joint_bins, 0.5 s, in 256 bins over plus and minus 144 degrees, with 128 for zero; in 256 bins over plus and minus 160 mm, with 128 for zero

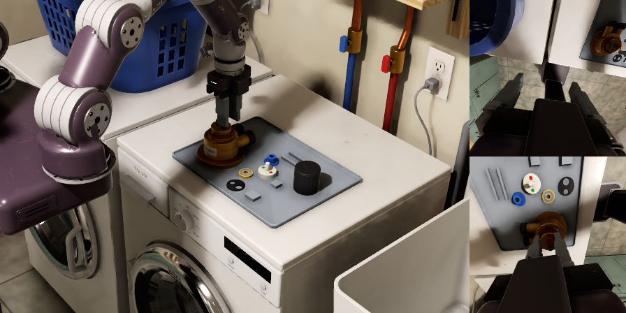R joints -14 40 18 81 0 40 98, 507 -78 121, 0 0 -100, -99 -11 0, 28. L joints -1 6 15 104 0 54 1, 409 185 292, 0 0 -100, 0 -100 0, 94. Torso joints 779. Base. Camera -492 -1236 1031, 55 62 -55, 76 -65 2

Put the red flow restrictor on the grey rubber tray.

127 128 128 128 128 128 133 75 128 128 128 128 128 128 128 255 128 128 128 128
